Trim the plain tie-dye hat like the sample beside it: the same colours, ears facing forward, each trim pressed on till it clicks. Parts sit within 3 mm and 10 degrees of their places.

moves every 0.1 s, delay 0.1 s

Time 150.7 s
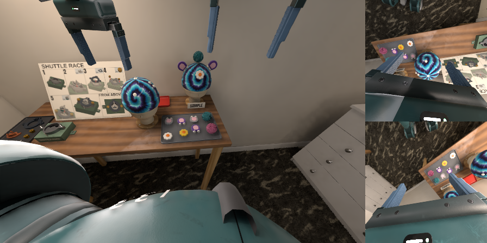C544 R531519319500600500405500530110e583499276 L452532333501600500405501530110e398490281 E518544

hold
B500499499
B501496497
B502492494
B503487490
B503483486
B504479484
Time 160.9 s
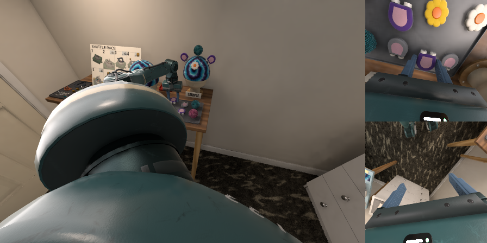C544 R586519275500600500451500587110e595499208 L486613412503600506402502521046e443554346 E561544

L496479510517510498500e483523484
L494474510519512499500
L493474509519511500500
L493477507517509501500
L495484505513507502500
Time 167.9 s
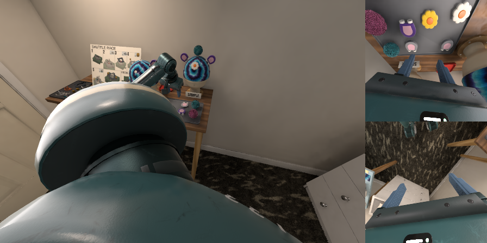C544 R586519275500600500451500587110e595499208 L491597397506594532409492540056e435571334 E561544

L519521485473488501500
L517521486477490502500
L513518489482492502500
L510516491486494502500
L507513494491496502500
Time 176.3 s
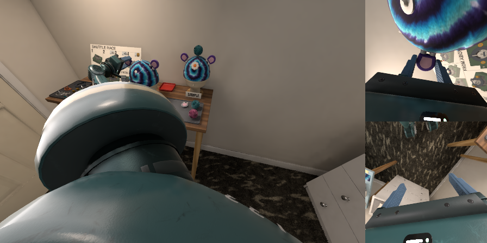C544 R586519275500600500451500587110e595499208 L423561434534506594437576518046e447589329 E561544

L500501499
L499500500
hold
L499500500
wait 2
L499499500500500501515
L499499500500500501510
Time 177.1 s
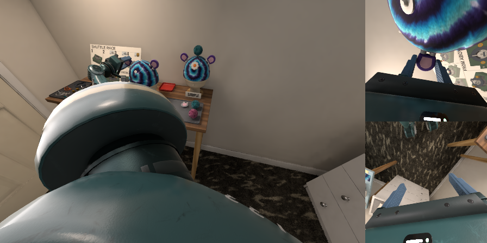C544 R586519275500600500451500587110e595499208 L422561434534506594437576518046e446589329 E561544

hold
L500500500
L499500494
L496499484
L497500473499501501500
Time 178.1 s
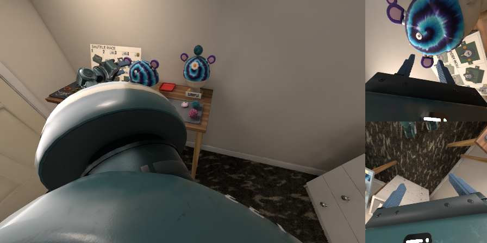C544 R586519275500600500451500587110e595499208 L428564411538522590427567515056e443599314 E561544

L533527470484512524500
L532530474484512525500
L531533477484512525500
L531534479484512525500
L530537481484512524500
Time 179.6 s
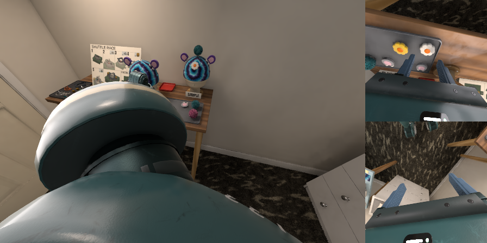C544 R586519275500600500451500587110e595499208 L462608388512591539405499530056e430594306 E561544

hold
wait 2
L500505503
L500510504500500499500
L500513504
L500513504
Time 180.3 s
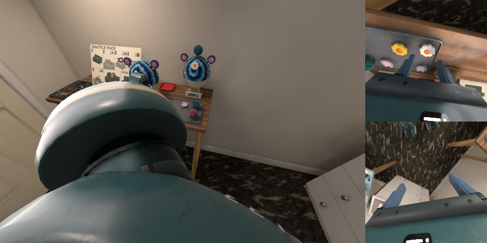C544 R586519275500600500451500587110e595499208 L462611389513591539405500530056e431594305 E561544

L500512504
L500510502
L500508501
L500506501
L500504501
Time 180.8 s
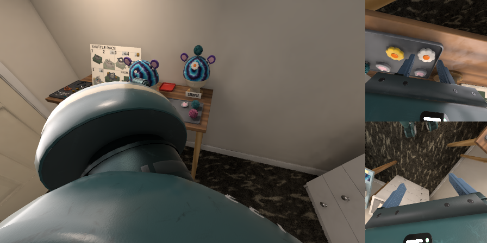C544 R586519275500600500451500587110e595499208 L462616390513591539405500530056e431595304 E561544

L500502501
hold
hold
L500500500500500500460
L500500500500500500460
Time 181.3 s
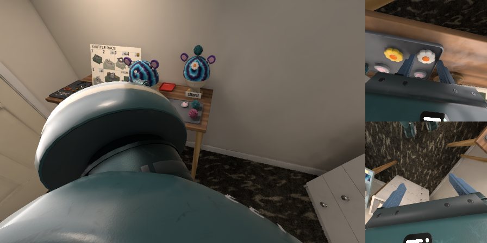C544 R586519275500600500451500587110e595499208 L462617391513591539405500530054e432596304 E561544

L500500500500500500460
L500500500500500500460
L499498500500500500490
L497491500502500499490
L493481501505500497490
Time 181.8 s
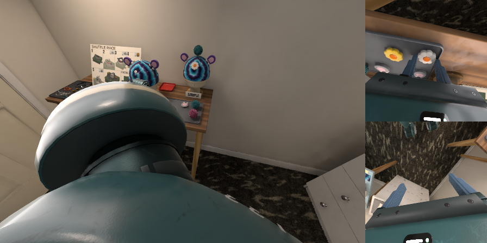C544 R586519275500600500451500587110e595499208 L462615391513591540405500530043e431595304 E561544

L488473504509499495500
L485467507513499493500
L484468507515499493500
L485471506514499494500
L489479504511499495500
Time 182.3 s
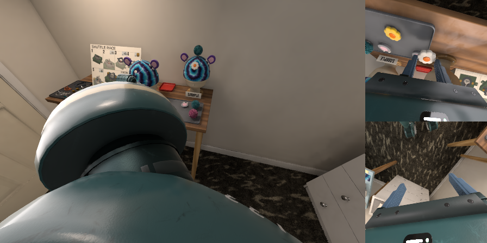C544 R586519275500600500451500587110e595499208 L454600393522578559405504529043e431597299 E561544

L494487503507499497500
L497494502
L499498501
hold
hold
L496493502504499498500
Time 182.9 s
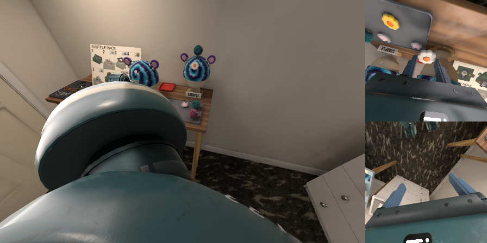C544 R586519275500600500451500587110e595499208 L452596394523573564404505529043e431598298 E561544

L491483504509498496500
L486473506514498494500
L483464508518497494500
L480457508521496493500
L478452507524495493500
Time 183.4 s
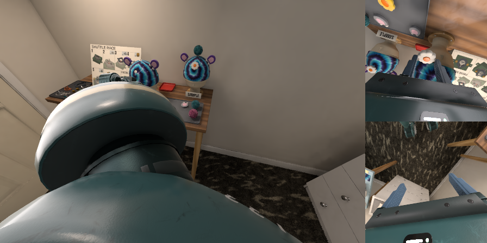C544 R586519275500600500451500587110e595499208 L446583397526555580404507526043e434601295 E561544

L478453507523495494500
L482460507519496496500
L487468507515497497500
L491477507511497498500
L495488507506498499500
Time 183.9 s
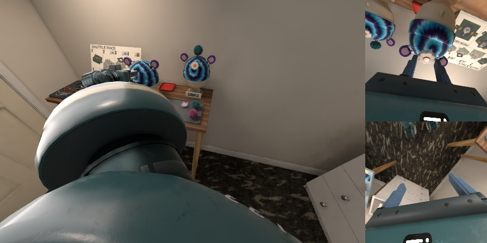C544 R586519275500600500451500587110e595499208 L436561401523521595403507522043e438603298 E561544

L498496506503500500500
L500499504
hold
hold
hold
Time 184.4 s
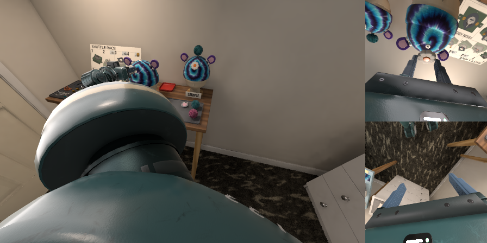C544 R586519275500600500451500587110e595499208 L435559403522517596403506522043e438603299 E561544

hold
L501503503
L502506507499499500500
L503507510
L503506510
L502505507
L501504505
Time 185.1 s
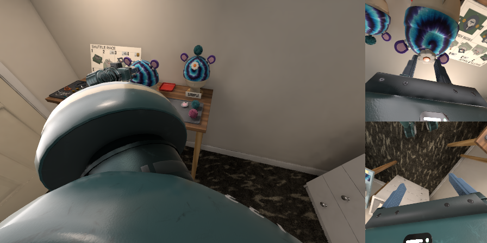C544 R586519275500600500451500587110e595499208 L437562407522518596402506521043e440603301 E561544

L501504504
L501503503
L501503503
L501503503
L501503503
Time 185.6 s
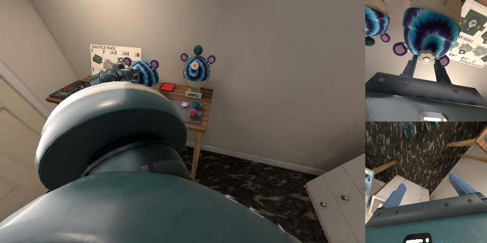C544 R586519275500600500451500587110e595499208 L437563409522518596402506521043e440603301 E561544

L500503503
L500502501
L499500499
L499500498
hold
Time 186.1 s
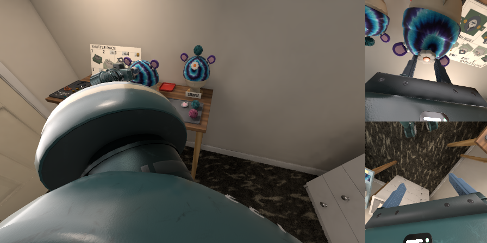C544 R586519275500600500451500587110e595499208 L437563409521518596402506521043e440603301 E561544

hold
L499500499500500500519
hold
hold
hold
hold
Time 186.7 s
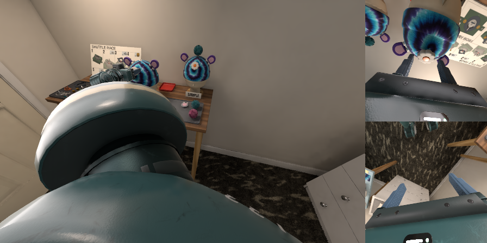C544 R586519275500600500451500587110e595499208 L437564408521518596402506521062e440603301 E561544

hold
L501500494
L502500485
L510503478499501501500
L524509476498502501500
L539517481495505502500
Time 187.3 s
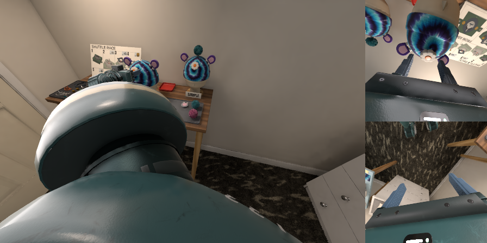C544 R586519275500600500451500587110e595499208 L440564402522519596402505521062e442606294 E561544

L550524487491508504500
L556527491487511506500
L558528493485512507500
L557527496485512508500
L556527500485511508500
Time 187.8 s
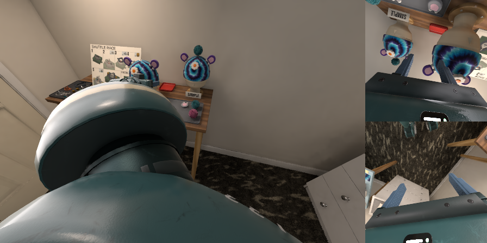C544 R586519275500600500451500587110e595499208 L468578396534540585407503536062e443606295 E561544

L557527502484511509500
L558527501485510509500
L557527501486509509500
L557528502486508510500
L553526504487506509500
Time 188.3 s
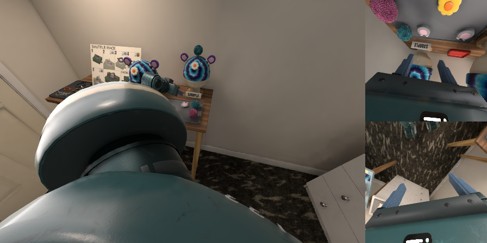C544 R586519275500600500451500587110e595499208 L499593397539567563415500552062e445600314 E561544

L546523504489504507500
L536519504492503506500
L526516503494502504500
L516513503
L509509502498500500500
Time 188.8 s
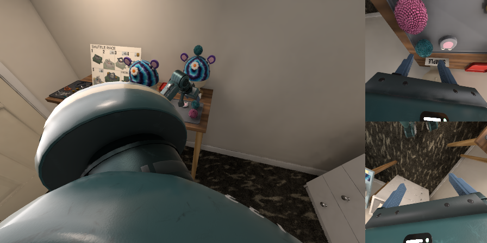C544 R586519275500600500451500587110e595499208 L519604399533581549418499557062e454596326 E561544

L504505501
hold
hold
hold
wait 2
L501506501
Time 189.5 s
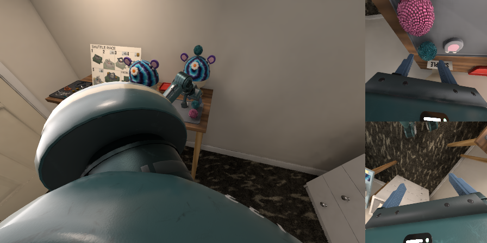C544 R586519275500600500451500587110e595499208 L520606399533581548418500557062e454596326 E561544

L502512503
L502515504
L502514504
L503514504
L502512503
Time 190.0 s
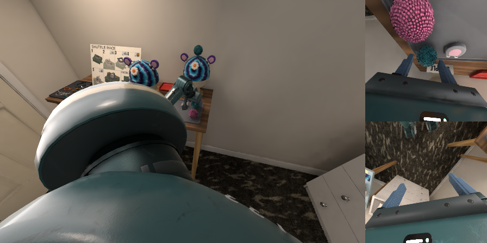C544 R586519275500600500451500587110e595499208 L521612401533581548418500557062e455597325 E561544

L502509503
L500507502
L500504502
L500502501
hold
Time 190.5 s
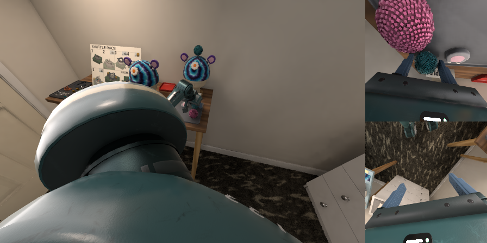C544 R586519275500600500451500587110e595499208 L522616402533581548418500557062e456598324 E561544

hold
L500500500500501500460
L500500500500501500460
L500500500500500500460
L500500500500500500460
L500500500500500500490
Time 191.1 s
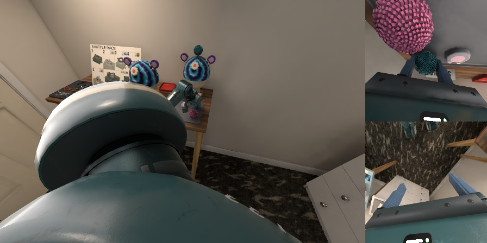C544 R586519275500600500451500587110e595499208 L522616402534581548418500558049e456598324 E561544

L500500500500500500490
L499495500500500500490
L497487498
L494477499
L491468502
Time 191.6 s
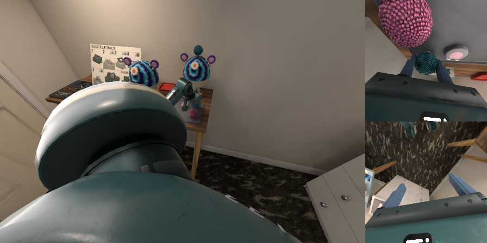C544 R586519275500600500451500587110e595499208 L521611402534581548418500558049e455597326 E561544

L489464506
L490468508500499500500
L491475508
L493483507
L496491504
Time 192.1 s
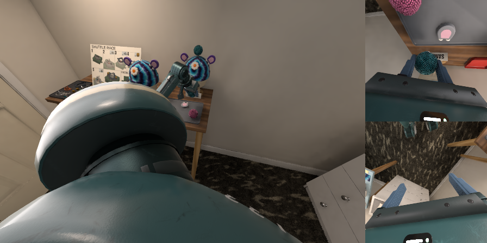C544 R586519275500600500451500587110e595499208 L516596405534581548418500557049e454591332 E561544

hold
hold
hold
L496491504501499500500
L491481509
L485471514501498500500
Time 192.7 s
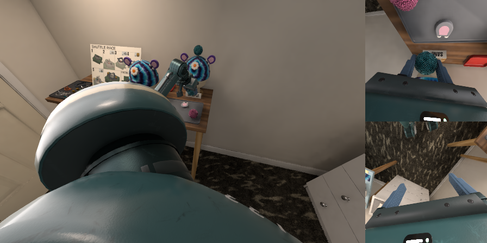C544 R586519275500600500451500587110e595499208 L514592407533580549417499556049e454588334 E561544

L480465517502497500500
L473461521503495501500
L469457524503494501500
L465456525503493500500
L461456526503493500500
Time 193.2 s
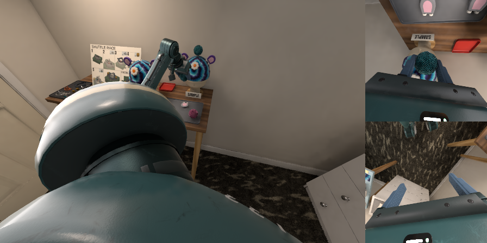C544 R586519275500600500451500587110e595499208 L500572418528579555413497550049e451576342 E561544

L458460524502492500500
L454462522502491500500
L450466518501491500500
L447472515500491500500
L443478511499491500500
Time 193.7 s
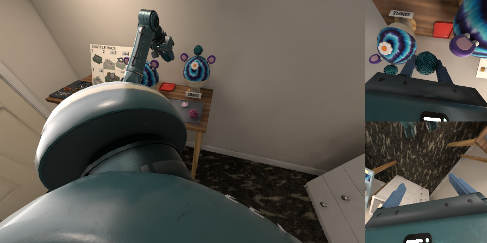C544 R586519275500600500451500587110e595499208 L476552429520577560407496536049e448562347 E561544

L442484506498491500500
L446491502497492500500
L453496499496494500500
L465502496497496500500
L475506494498497500500
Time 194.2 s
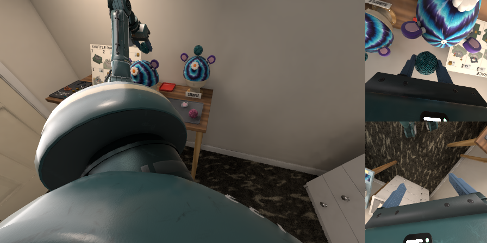C544 R586519275500600500451500587110e595499208 L448545431514580559403499524049e445556347 E561544

L485508495498498500500
L493505498
L498503500
hold
L500501500
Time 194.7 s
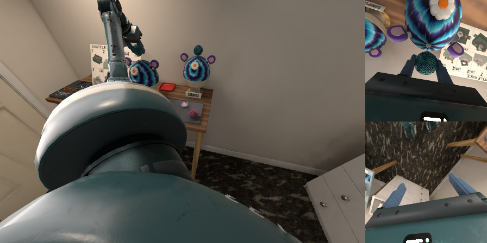C544 R586519275500600500451500587110e595499208 L442548429513581558402500522049e445558347 E561544

hold
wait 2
L500502500
L500505500
L500507501
L500507501
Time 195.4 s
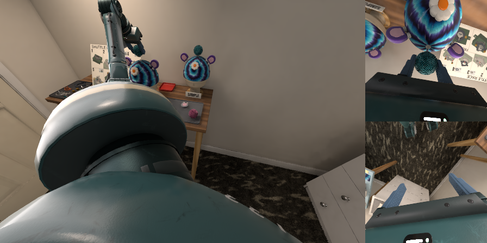C544 R586519275500600500451500587110e595499208 L442549429513581557402500522049e445559346 E561544

L500507500
L500506500
L500505500
L500504500
L500504500
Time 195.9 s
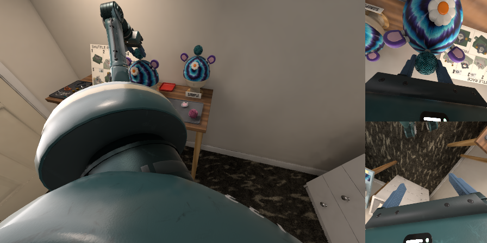C544 R586519275500600500451500587110e595499208 L442553429513581557402500522049e446562346 E561544

L500504500
L500505500
hold
L500502500
L500500500
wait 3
L500500500499500500514
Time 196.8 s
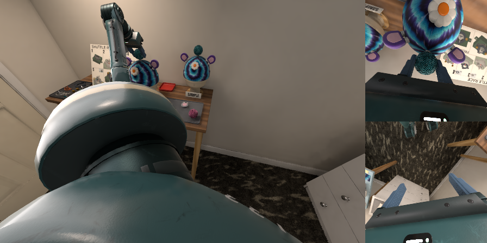C544 R586519275500600500451500587110e595499208 L443553429513581558402500522049e446562346 E561544

hold
hold
hold
L499495497
L498489493
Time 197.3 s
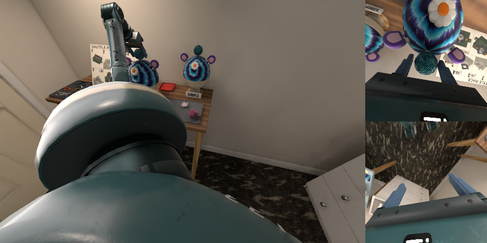C544 R586519275500600500451500587110e595499208 L442552429513581557402500522063e446561346 E561544

L496481486
L495476480
L495477478
L495483481e494496498
L496489484e487497494
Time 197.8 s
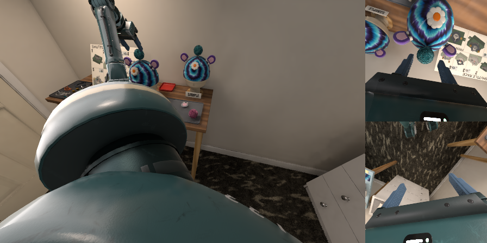C544 R586519275500600500451500587110e595499208 L440542419513581557402500522063e444559346 E561544

L496490485e479496489
L496490485e475495486
L496491483e475493486
L495492480e474496482
L495494479e476496482
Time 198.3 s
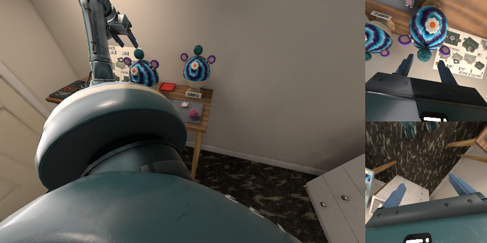C544 R586519275500600500451500587110e595499208 L438537410513581557402500522063e432556339 E561544

L495495481500500500500e480497484
L496497486e485496488
L498498493
hold
hold
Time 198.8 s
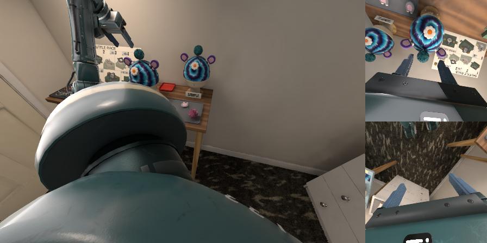C544 R586519275500600500451500587110e595499208 L436535404513581557402500522063e425555334 E561544

hold
hold
hold
hold
hold
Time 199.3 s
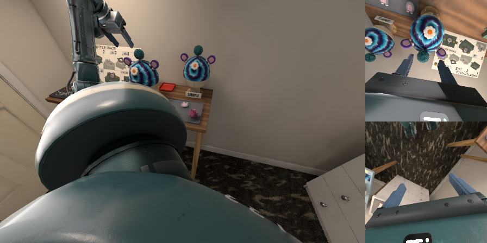C544 R586519275500600500451500587110e595499208 L436535404513581557402500522063e425555334 E561544

hold
hold
hold
hold
hold
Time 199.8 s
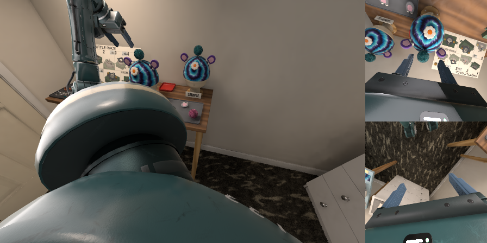C544 R586519275500600500451500587110e595499208 L436535404513581557402500522063e425555334 E561544

done
